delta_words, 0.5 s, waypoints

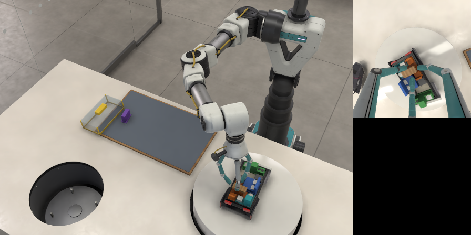R 167 1214 772, 7 98 -20, -4 20 98, 34, tips 0 -23 200, 20 12 199, -20 12 200. Base. Camera 1374, -2 75 67, 100 3 0

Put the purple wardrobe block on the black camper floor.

R left 129 down 11 away 141 tipnear 7 ccw 9 tipleft 14t500500500i500500500m500500500 B500500500
